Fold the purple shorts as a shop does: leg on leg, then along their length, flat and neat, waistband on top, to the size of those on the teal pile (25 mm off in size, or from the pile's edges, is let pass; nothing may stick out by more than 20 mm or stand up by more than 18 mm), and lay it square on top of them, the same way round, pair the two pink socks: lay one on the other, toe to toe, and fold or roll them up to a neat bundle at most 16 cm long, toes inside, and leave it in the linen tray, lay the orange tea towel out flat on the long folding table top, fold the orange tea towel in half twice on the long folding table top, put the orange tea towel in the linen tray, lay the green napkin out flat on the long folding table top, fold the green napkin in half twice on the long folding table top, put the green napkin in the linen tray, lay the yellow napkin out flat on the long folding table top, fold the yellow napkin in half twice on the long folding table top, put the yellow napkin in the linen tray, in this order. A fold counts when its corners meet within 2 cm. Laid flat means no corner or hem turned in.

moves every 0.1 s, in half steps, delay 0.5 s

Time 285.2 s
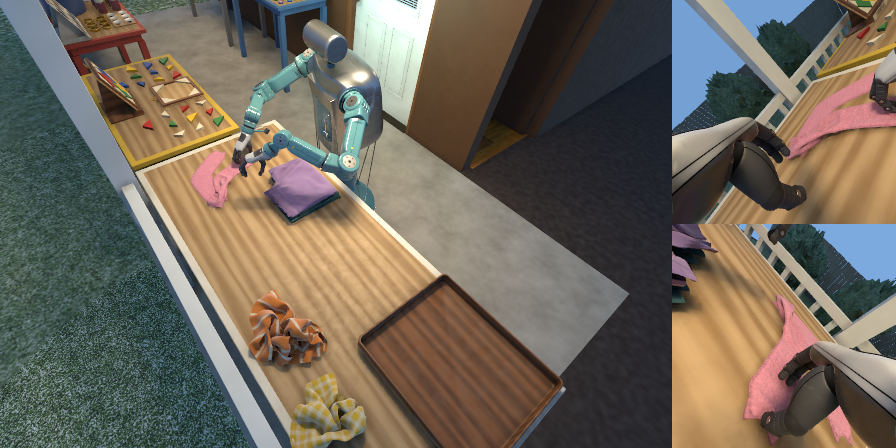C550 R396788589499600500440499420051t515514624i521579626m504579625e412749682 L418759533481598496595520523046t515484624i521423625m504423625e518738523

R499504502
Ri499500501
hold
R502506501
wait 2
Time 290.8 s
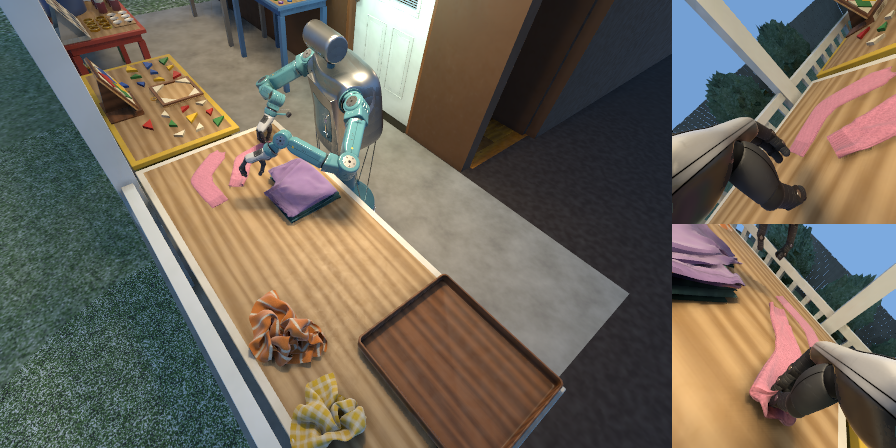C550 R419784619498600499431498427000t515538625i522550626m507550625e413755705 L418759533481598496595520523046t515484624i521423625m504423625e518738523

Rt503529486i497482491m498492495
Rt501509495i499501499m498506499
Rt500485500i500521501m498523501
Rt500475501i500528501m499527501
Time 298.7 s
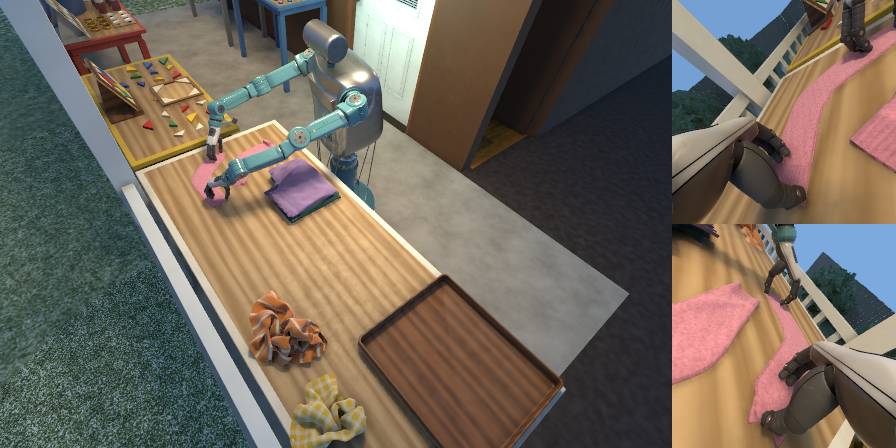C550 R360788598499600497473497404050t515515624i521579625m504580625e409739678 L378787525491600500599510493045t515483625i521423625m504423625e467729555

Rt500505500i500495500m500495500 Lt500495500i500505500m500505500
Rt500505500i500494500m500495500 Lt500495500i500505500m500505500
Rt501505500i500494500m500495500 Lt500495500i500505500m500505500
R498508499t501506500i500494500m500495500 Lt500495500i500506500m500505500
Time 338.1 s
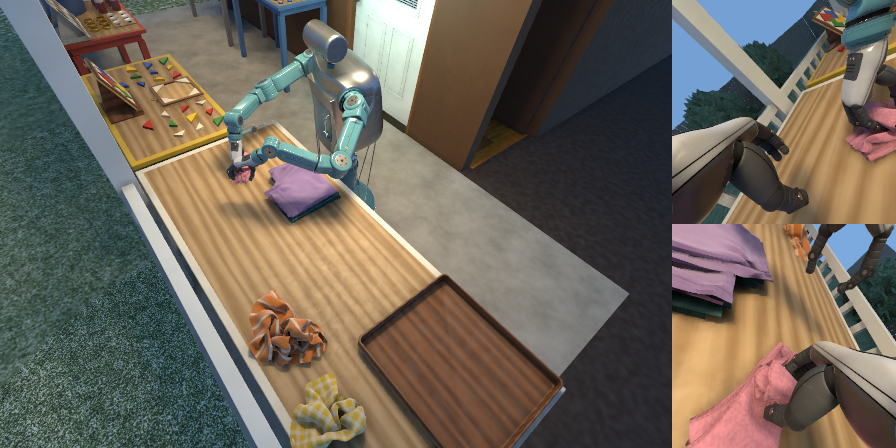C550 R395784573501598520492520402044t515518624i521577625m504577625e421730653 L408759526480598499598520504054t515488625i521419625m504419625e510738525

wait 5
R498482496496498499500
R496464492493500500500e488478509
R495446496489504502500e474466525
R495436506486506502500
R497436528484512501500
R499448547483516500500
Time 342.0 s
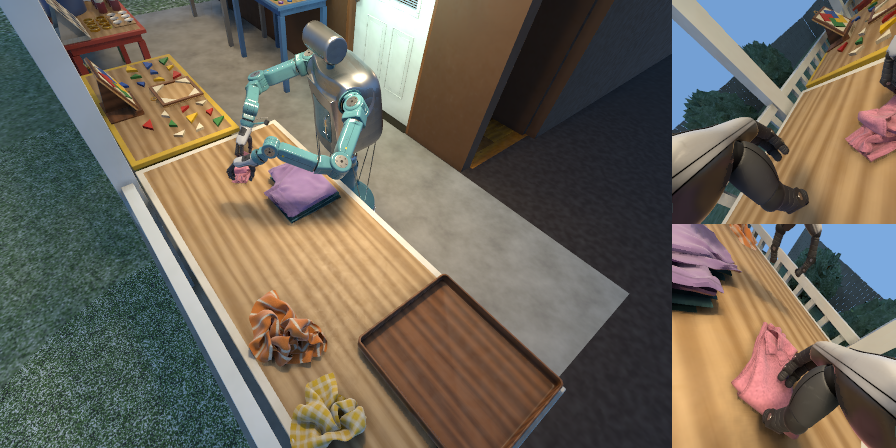C550 R397783594499600498454498411044t515518624i521576625m504576625e406740689 L408759526480598499598520504054t515488625i521419625m504419625e510738525

R500512500
R500514500
R503512500
R503512500
R501512498
R500512500
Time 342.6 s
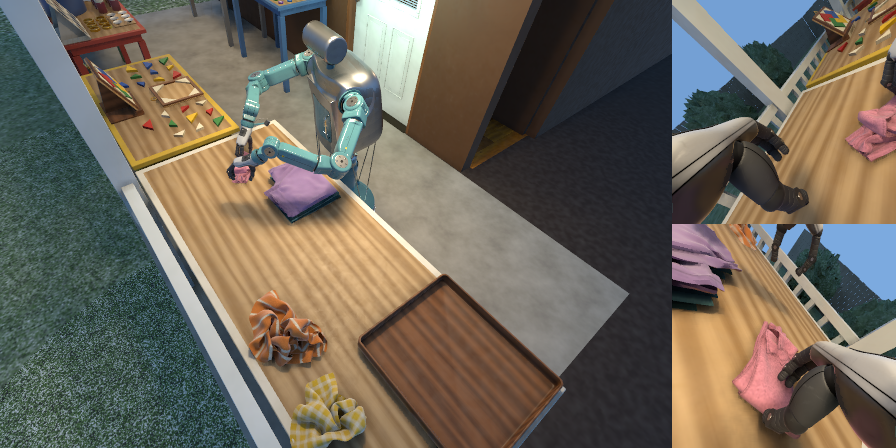C550 R397784594499600498454498411044t515518624i521576625m504576625e406741689 L408759526480598499598520504054t515488625i521419625m504419625e510738525

R502514501
R500500500
hold
Rm500501500
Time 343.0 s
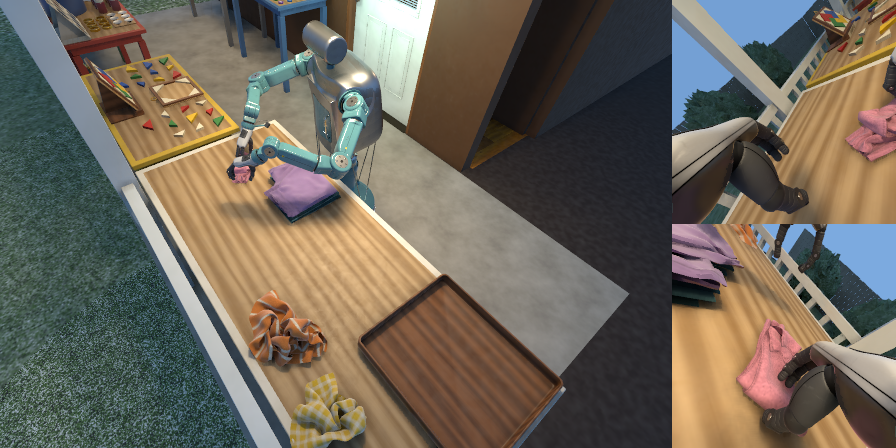C550 R398787594499600498454498411044t515518624i521576625m504576625e406742689 L408759526480598499598520504054t515488625i521419625m504419625e510738525

Ri500501500
hold
hold
hold
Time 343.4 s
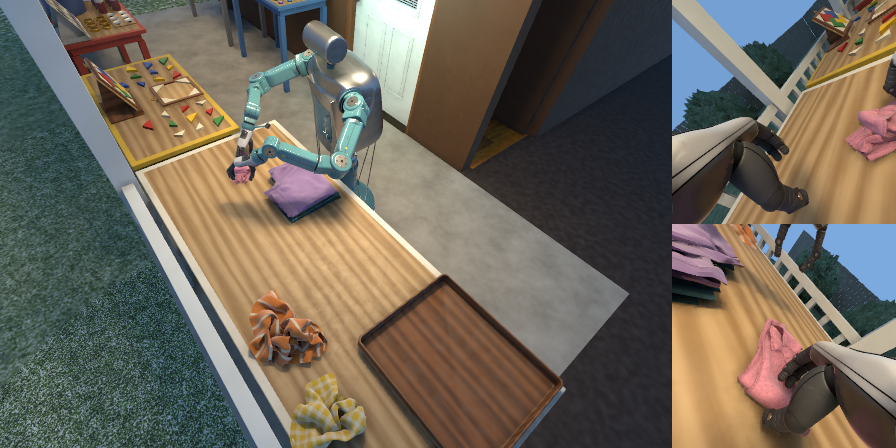C550 R398787593499600498454497411044t515518624i521576625m504576625e406742689 L408759526480598499598520504054t515488625i521419625m504419625e510739525

hold
R500504500
R500506500i500501501
Rm500501501
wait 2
R500506500i501502500
Rt500504500i500495500m500496500
Rt500505500i500494500m500495500
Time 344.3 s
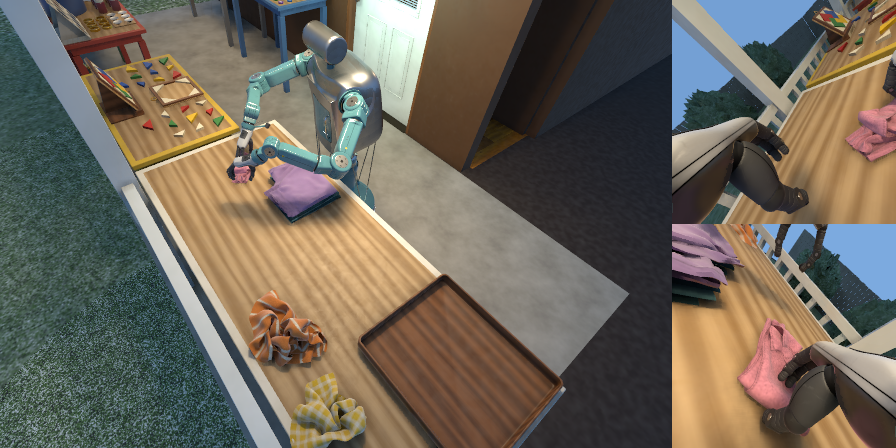C550 R398787593499600498454497411044t515517624i521576626m504576625e407742689 L408759526480598499598520504054t515488625i521419625m504419625e510738525

Ri500494500m500495500
R502508501t500504500i500493500m500495500
Rt500504500i500493500m500495500
Rt500504500i500493499m500495500
Rt500504500i500492499m500495500
Rt500504500i500493499m500495500
Rt500504500i500494500m500495500
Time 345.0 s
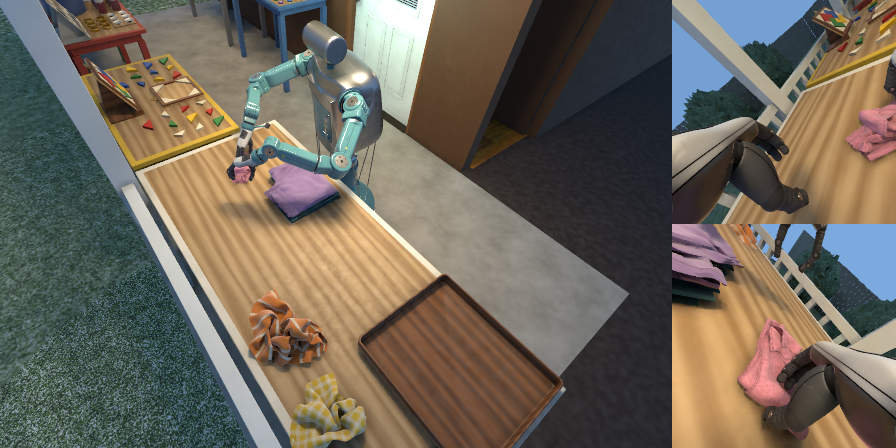C550 R398787593498600497454497411035t515522624i521571626m504571625e407742689 L408759526480598499598520504054t515488625i521419625m504419625e510738525

Rt500505500i500494500m500495500
Rt500505500i500494500m500495500
Rt500505500i500493499m500495500
Rt500506500i500492499m500495500
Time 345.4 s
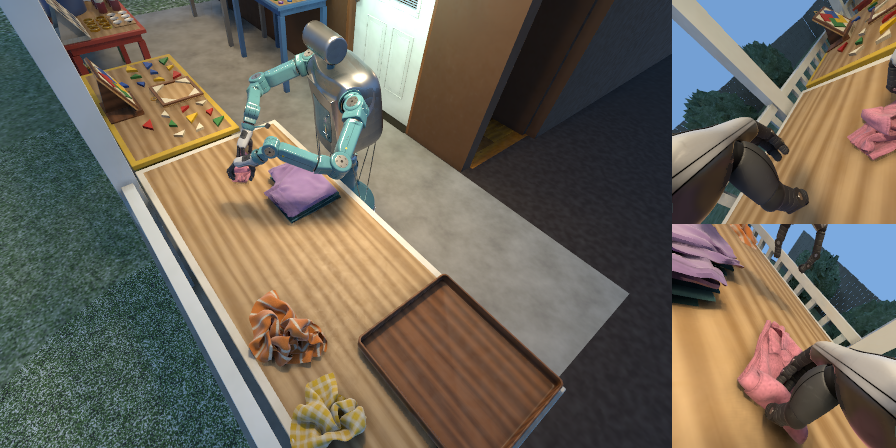C550 R398787593498600497454497411024t515526624i521565626m504565625e407742689 L408759526480598499598520504054t515488625i521419625m504419625e510738525

Rt500506500i500498500m500495500
Rt500507500m500495500
Rt500508499i500500499m500494499
Rm500493499
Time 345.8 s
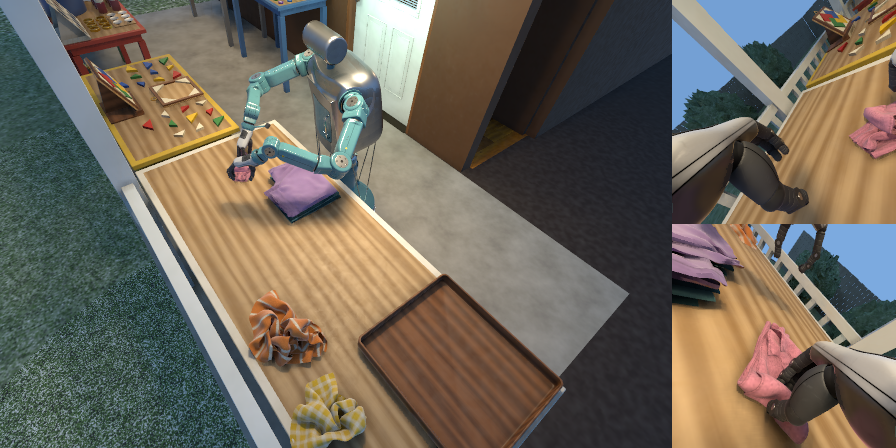C550 R398787593498600497454497411015t515530625i521560626m504559625e407742689 L408759526480598499598520504054t515488625i521419625m504419625e510738525

Rt501510497i500493498m500496498
Rt502519493i499487496m500494496
Rt503527489i499482493m501492495
Rt504527489m501491495
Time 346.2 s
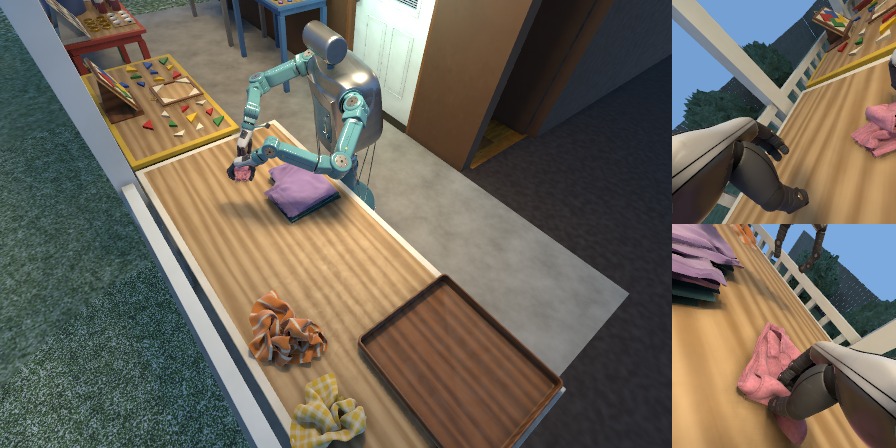C550 R398787593498600497454497411008t515534626i521558626m504555626e407742689 L408759526480598499598520504054t515488625i521419625m504419625e510738525

hold
R500498500
R500492500501498498500
R503484500502498497500
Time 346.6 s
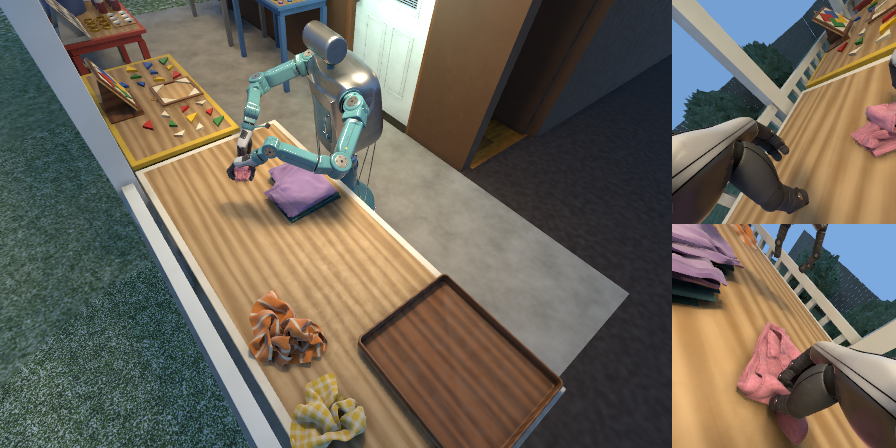C550 R398787593498600498454497411005t514536625i522555626m504555626e407742689 L408759526480598499598520504054t515488625i521419625m504419625e510738525

R501470498504496498500
R499458494504494498500
R494454488501492498500
R494458481501488498500
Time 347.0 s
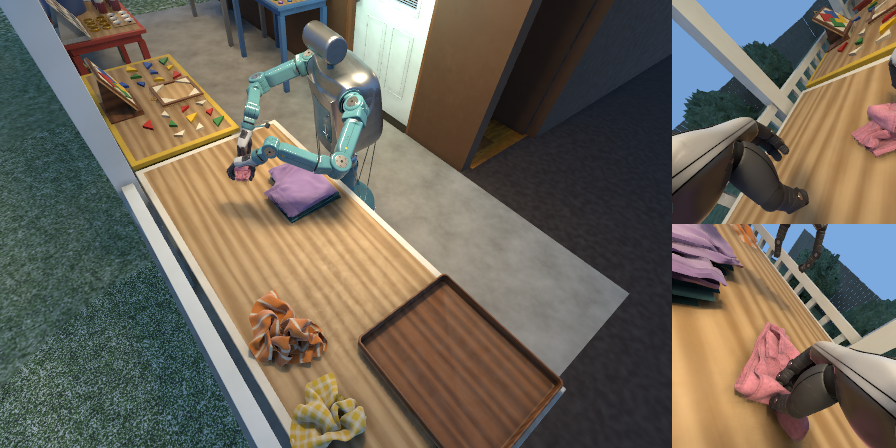C550 R398786593499600498455498411004t515536625i523554625m504555626e406742689 L408759526480598499598520504054t515488625i521419625m504419625e510739525

R495464474500486500500
R497470468500486500500
R498476473500490500500
R500484480500494500500
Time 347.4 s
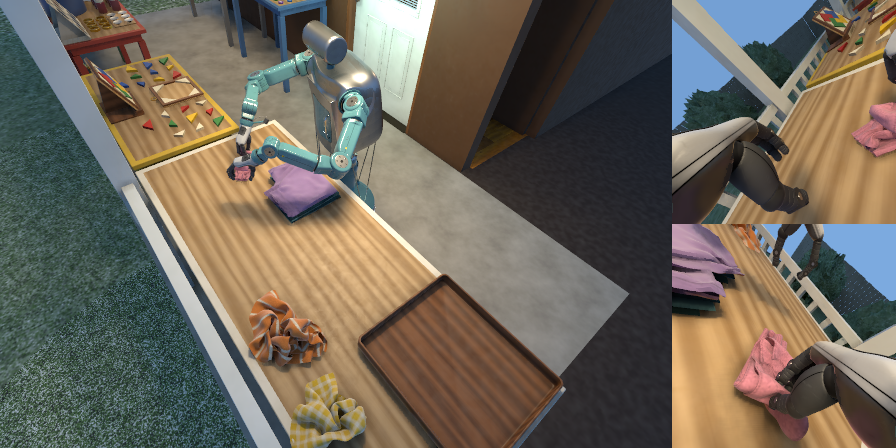C550 R398779592501600500458500409004t515536625i523554625m504555626e405737687 L408759526480598499598520504054t515488625i521419625m504419625e510738525

R500492490
hold
hold
R499500492500496500500
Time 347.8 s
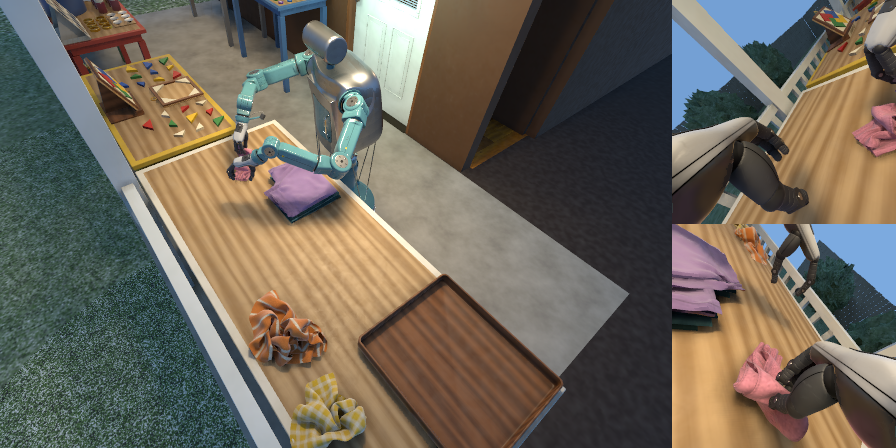C550 R397772586501600501467501406004t515536625i523554625m504555626e406733681 L408759526480598499598520504054t515488625i521419625m504419625e510738525

R497502480502492501500
R500502467503488500500
R500502460503486500500
R500502457503486500500
R497504460504486501500
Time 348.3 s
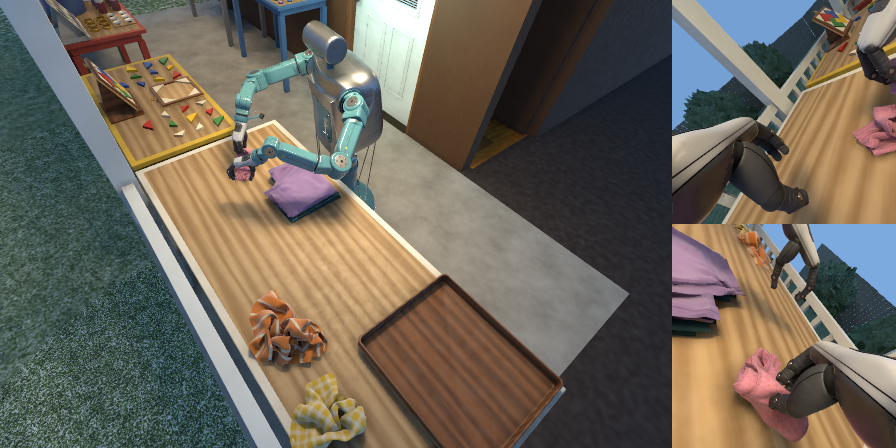C550 R397771585501600501468501405004t515536625i523554625m504555626e406733679 L408759526480598499598520504054t515488625i521419625m504419625e510738525

R498506463504486501500
R499508464503488500500
R501514466503488500500e524484458
R498520469502488501500
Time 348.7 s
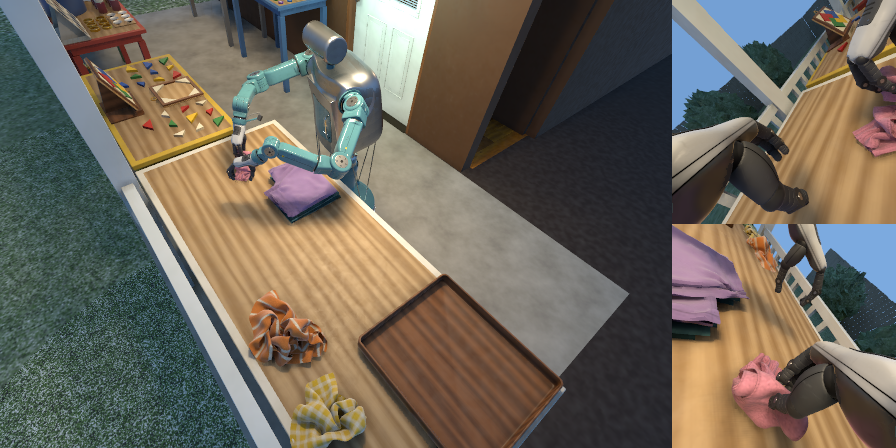C550 R396771578501600503476503403004t515536625i523554625m504555626e409731670 L408759526480598499598520504054t515488625i521419625m504419625e510738525

R498524469502488501500e532484454
R500528470501490498500
R498522476502492501500
R499520484502494501500
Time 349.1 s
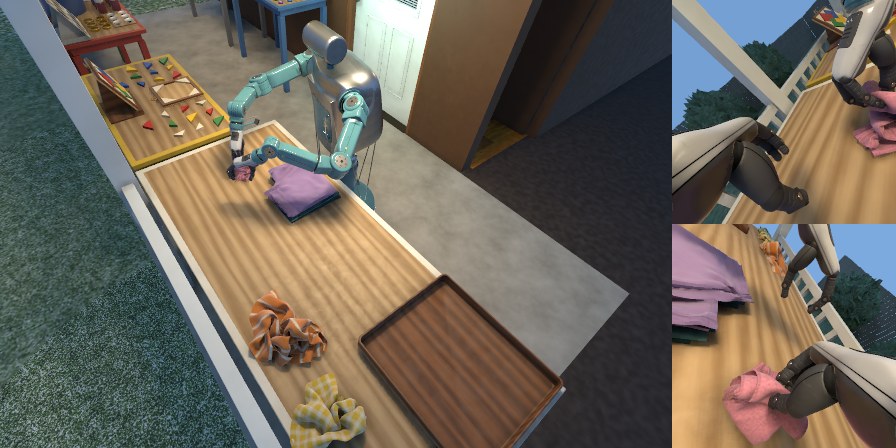C550 R396773570501600506486506401004t516536625i523554625m504555626e414729660 L408759526480598499598520504054t515488625i521419625m504419625e510739525

R499512492
hold
hold
hold
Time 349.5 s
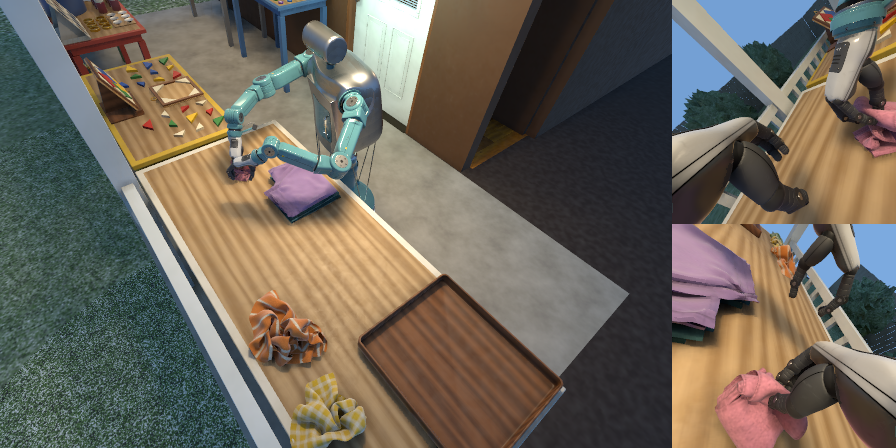C550 R396778564501600507494508400004t516536625i523554625m504555626e422726650 L408759526480598499598520504054t515488625i521419625m504419625e510738525

Rt502523491i497488495m500492496
Rt500508496i498500498m500502498
Rt499492499i499513500m500513499
Rt499485500i499517500m500515500
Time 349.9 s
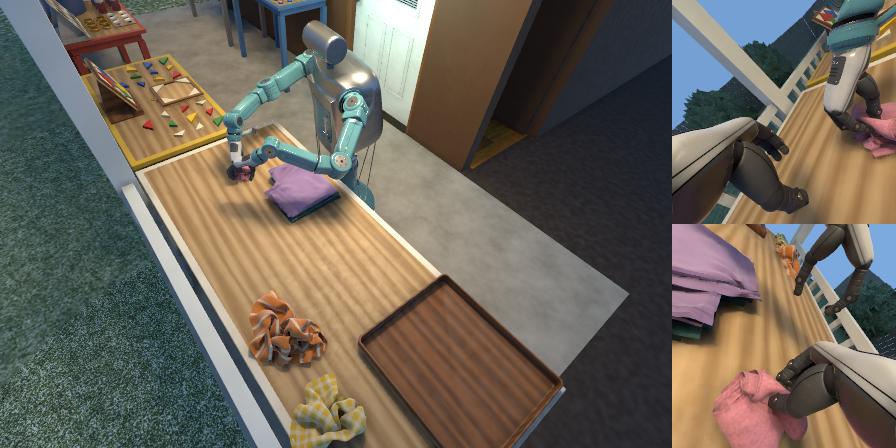C550 R396780563500600508496508400004t516536625i523554625m504555626e425726647 L408759526480598499598520504054t515488625i521419625m504419625e510738525

Rt500483500i499516500m500515500
Rt500490500i499508500m500507500
Rt500497500i500502500m500502500
hold
Ri500499500
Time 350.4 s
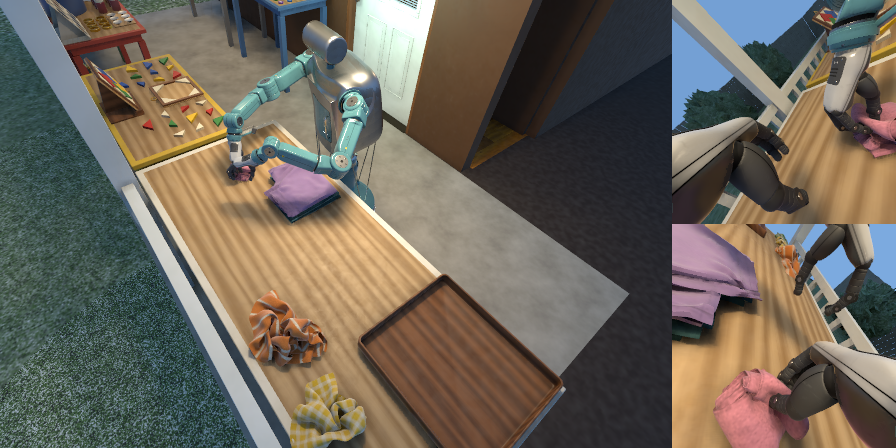C550 R396780563500600508495508400015t515533624i522562625m504563625e425726647 L408759526480598499598520504054t515488625i521419625m504419625e510738525

hold
hold
hold
hold
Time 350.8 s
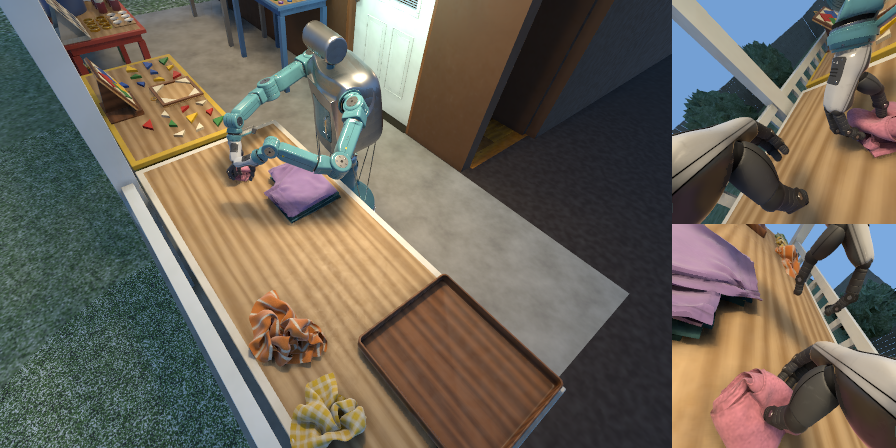C550 R396780563500600508495508400037t515521624i521572625m504573625e425726647 L408759526480598499598520504054t515488625i521419625m504419625e510738525

hold
R498488489496500499500
R497476478490502500500
R497460480486504502500e481484516
R496452495484506501500
R495446516487508500500
R494444531488508499500
R496452542490508500500
R494466548493508500500
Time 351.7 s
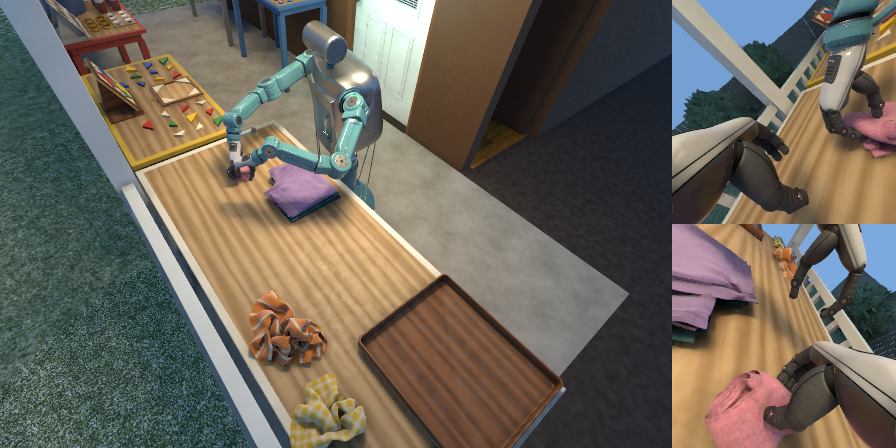C550 R396777560500600503494503400037t515521624i521572625m504573625e425724647 L408759526480598499598520504054t515488625i521419625m504419625e510738525

R495478549496508499500
R497484548498508499500
R498488549500510500500
R499490552500510500500e478488556
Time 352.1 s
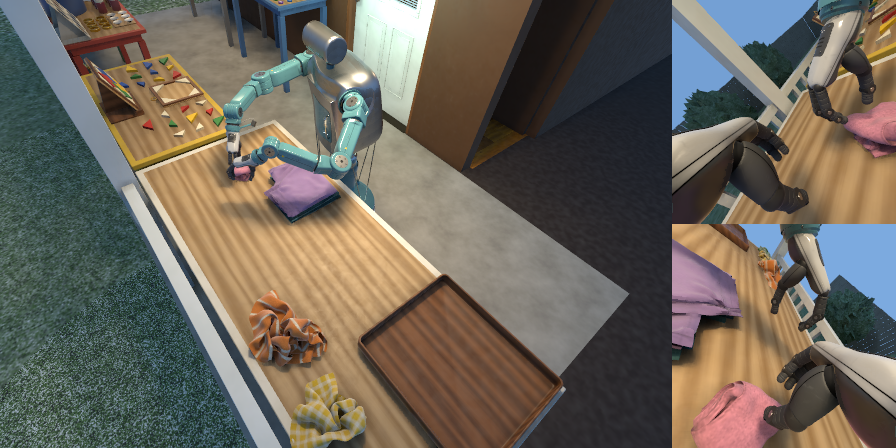C550 R394766563499600494489494401037t515521624i521572625m504573625e413722661 L408759526480598499598520504054t515488625i521419625m504419625e510739525

R502492554500510500500
R502492557500510500500
R503494560500510500500
R500494563501510498500
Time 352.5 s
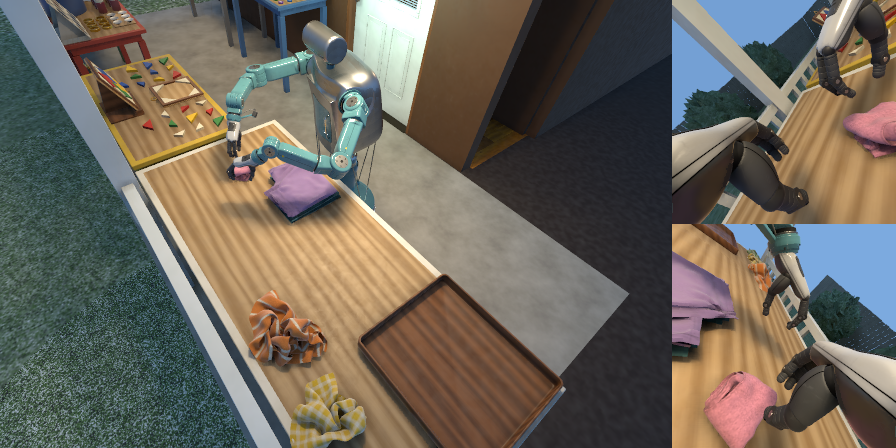C550 R393761573498600491483491402037t515521624i521572625m504573625e406721674 L408759526480598499598520504054t515488625i521419625m504419625e510739525

R502496567500510497500
R503498570498510499500
R505500574500510500500
R507498573500508500500e498492569
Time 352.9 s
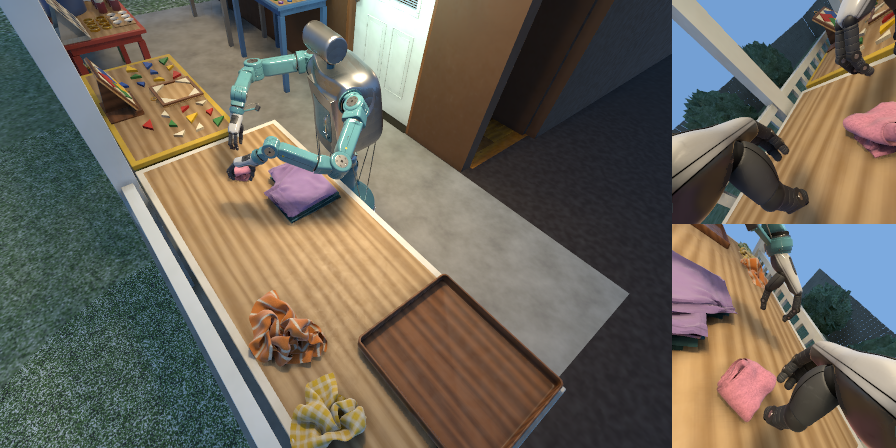C550 R394759585497600491475490404037t515521624i521572625m504573625e402719687 L408759526480598499598520504054t515488625i521419625m504419625e510738525

R505498559500506500500
R503498542501506498500
R500500523
hold
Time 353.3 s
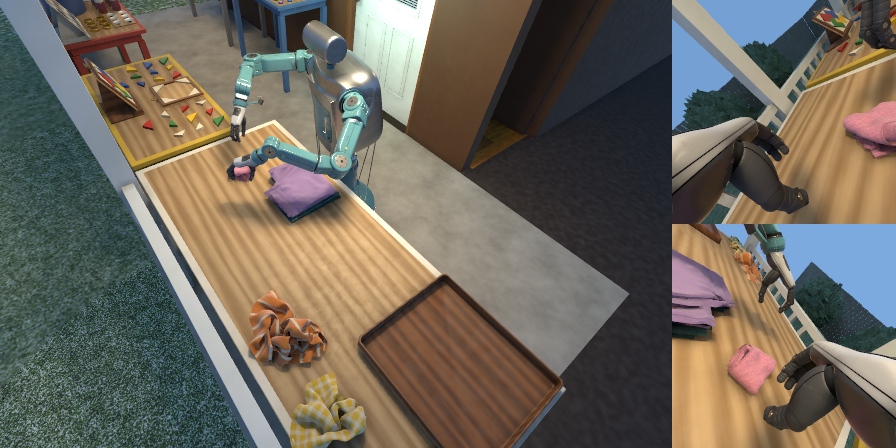C550 R394758599497599490468490406037t515521624i521572625m504573625e401720701 L408759526480598499598520504054t515488625i521419625m504419625e510738525

R500500500
hold
hold
R502500481500496500500t500494500i500506500m500506500 L501500498
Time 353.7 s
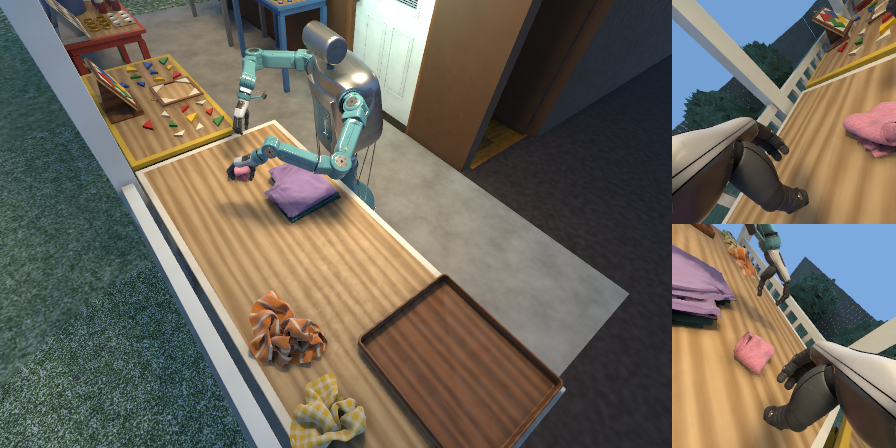C550 R395758610496599490463489408037t515521624i521572625m504573625e401719711 L408759526480598499598520504054t515488625i521419625m504419625e510739525

R502500461502490501500t500489500i500512500m500512500 L504498498
R502504441503486500500t500484500i500516500m500516500 L509498494500500503500
R502506431503484500500t500482500i500517500m500517500 L515496494
R503508427503484500500t500482500i500516500m500517500 L520494493500500503500
R503508430502482501500t500483498i500516499m500517500 L525492494500500503500
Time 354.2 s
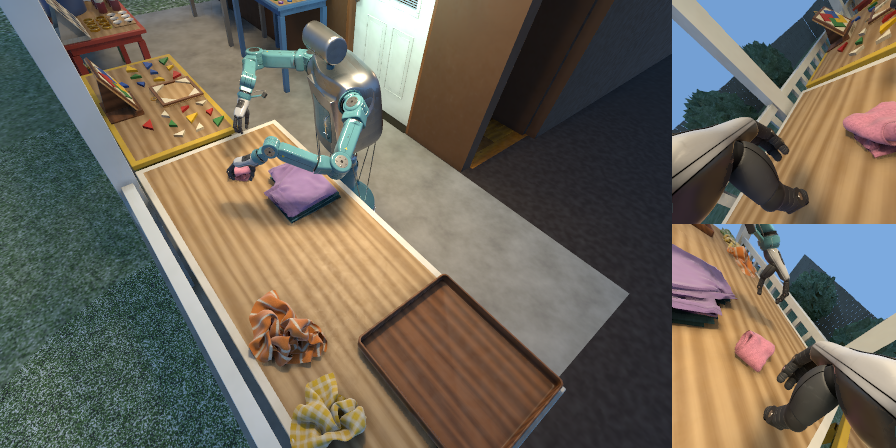C550 R395758611497599491463490407037t515521624i521573625m504573625e401719709 L408759526480598499598520504054t515488625i521419625m504419625e510739525

R502510434502482501500 L529492492500500503500
R503512437502482501500i500505499 L532490491500500503500
R503514442503484500500 L533490490
R504516445503484500500e519502442 L536490489500500503500
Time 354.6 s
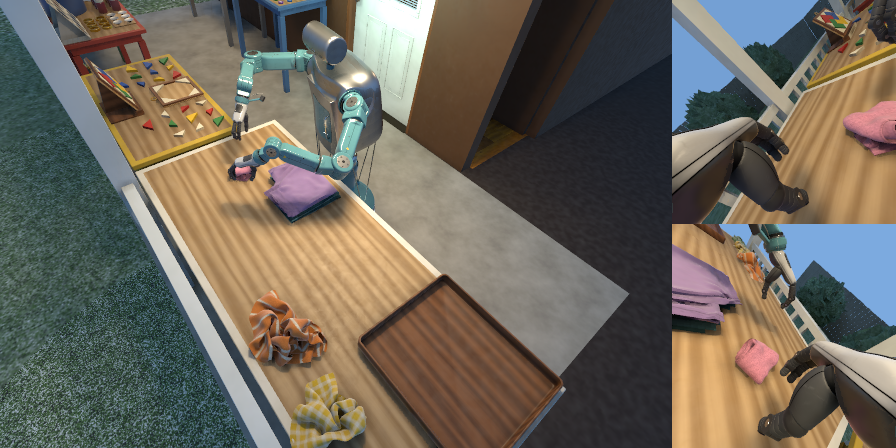C550 R396759598498600492473492404076t515502625i521592625m504592625e401719695 L410758525478598499598522504054t515488625i521419625m504419625e513738524

R504518448502486501500 L541488489499500504500
R505522451502490501500 L550486487499500504500
R505534456503492500500 L561484486500500503500
R506544459503494500500 L568482486499500504500
